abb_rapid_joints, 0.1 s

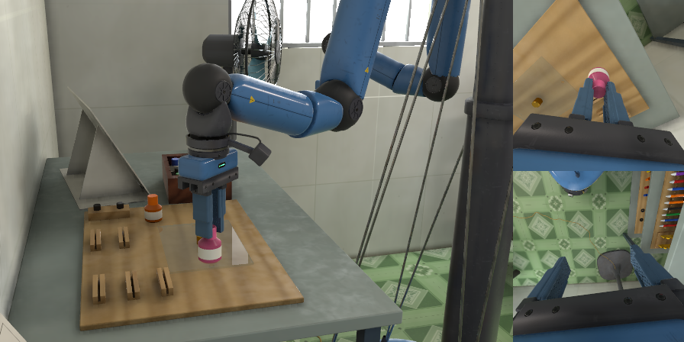R joints 0 -6 117 0 -111 33, 391 -216 130, 0 0 -100, 54 84 0, 94. L joints 79 12 96 0 -108 -77, 163 635 134, 0 0 -100, -3 100 0, 20. Torso joints 775. Base. Camera -396 1317 496, 54 -79 -29, -82 -57 1
T_ROB_R: MoveAbsJ [0.1,-5.8,116.8,0.0,-110.9,32.6], vmax, fine, tool0;
T_ROB_R: g_MoveTo 94.0;
T_ROB_L: MoveAbsJ [78.8,12.4,96.0,0.0,-108.4,-76.9], vmax, fine, tool0;
T_ROB_L: g_MoveTo 20.0;
Set_torso [774.9];
Set_base [0.0,0.0,0.0];

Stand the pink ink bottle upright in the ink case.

T_ROB_L: MoveAbsJ [78.2,11.9,97.1,0.0,-109.0,-75.9], vmax, fine, tool0;
T_ROB_L: g_MoveTo 0.3;
Set_base [0.0,0.2,0.0];
